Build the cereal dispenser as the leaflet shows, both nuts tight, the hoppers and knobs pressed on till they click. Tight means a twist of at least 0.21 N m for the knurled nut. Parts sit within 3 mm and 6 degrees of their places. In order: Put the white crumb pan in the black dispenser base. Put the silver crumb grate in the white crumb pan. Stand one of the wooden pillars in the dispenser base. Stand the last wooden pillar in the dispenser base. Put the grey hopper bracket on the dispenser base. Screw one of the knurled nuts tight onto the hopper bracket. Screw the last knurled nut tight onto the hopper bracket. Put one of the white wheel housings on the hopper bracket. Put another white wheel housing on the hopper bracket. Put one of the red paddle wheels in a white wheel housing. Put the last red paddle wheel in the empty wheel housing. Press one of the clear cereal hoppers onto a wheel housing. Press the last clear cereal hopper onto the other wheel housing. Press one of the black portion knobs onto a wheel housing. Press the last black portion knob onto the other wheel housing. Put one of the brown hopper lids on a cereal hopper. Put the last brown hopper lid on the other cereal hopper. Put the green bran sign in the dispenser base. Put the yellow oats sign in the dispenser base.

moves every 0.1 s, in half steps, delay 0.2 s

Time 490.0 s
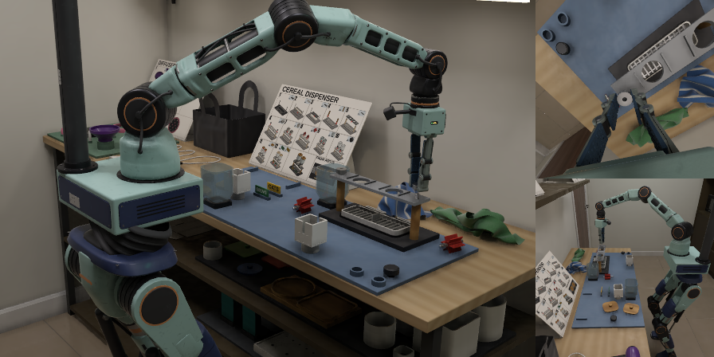C517 R593620637500600500470500595027e515526605

hold
R498500501501502502500
R498502501
R501502502500502500500
R501502502500504500500
R498502501
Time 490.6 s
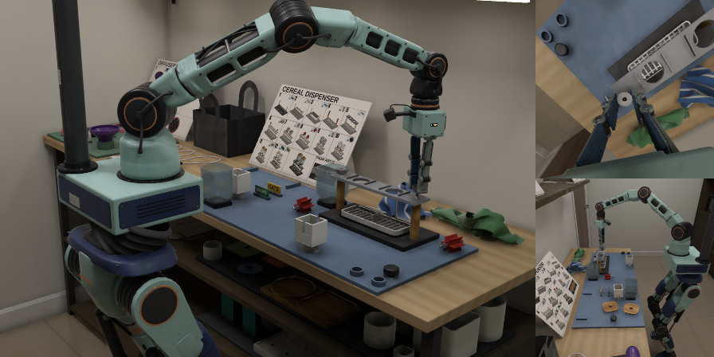C517 R593621637500600500471499596027e515526605

R497504499500504500500
R499504498500504500500
R500504500500506500500
R500504500500508500500
R498504501500508500500
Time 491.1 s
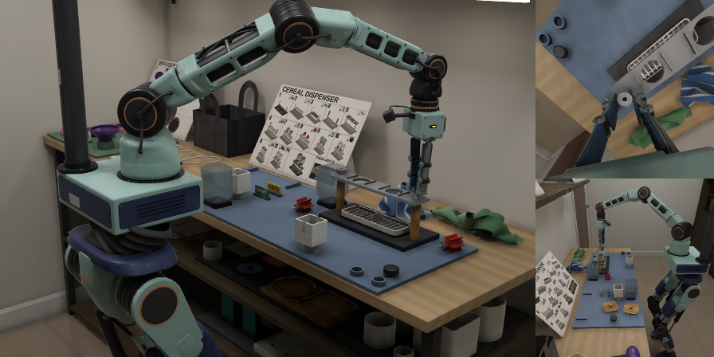C517 R593622637500600500474500597027e515526606

R500504500500508500500
R500504500500508500500
hold
hold
hold
